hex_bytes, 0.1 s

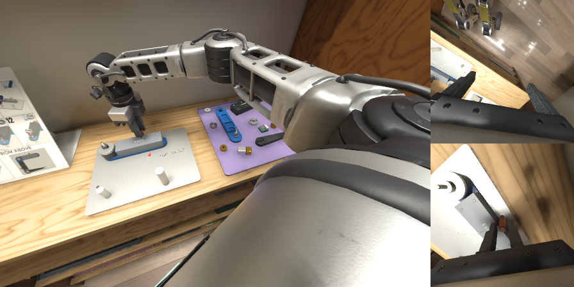R -262 371 369, 0 100 1, 1 -1 100, 23. L -404 80 -92, 0 100 0, -74 0 -67, 110. Base. Head -42 50. Camera 433, 0 77 64, 100 0 0

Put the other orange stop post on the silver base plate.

7EC8007B5800800800BFB800800800800800800000800800800800800
